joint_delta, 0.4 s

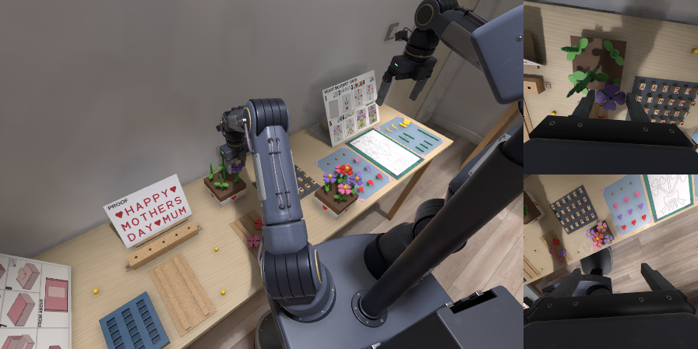R joints -36 7 -26 76 -17 100 8, 401 -252 522, 0 0 -100, 0 -100 0, 110. L joints -18 58 -31 70 7 56 18, 594 198 164, 0 0 -100, 36 -93 0, 57. Torso joints 594. Base. Camera -150 361 924, 65 -24 -73, -30 -95 4

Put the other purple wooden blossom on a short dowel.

L497495499499499507502506 B500500500
